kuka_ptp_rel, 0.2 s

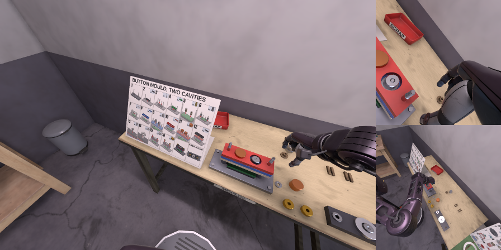R joints 108 60 -108 127 -116 60 -121, 468 -154 183, 0 0 -100, 96 29 0, 35, tips 13 6 105, 13 71 105, 5 36 62, -8 34 56, -17 33 50. Torso joints 677. Base. Camera 123 32 559, 63 30 -72, 43 -90 0

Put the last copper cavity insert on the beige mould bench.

PTP_REL {A1 -0.75, A2 -7.75, A3 0.78, A4 0.65, A5 -2.40, A6 2.98, A7 8.66}
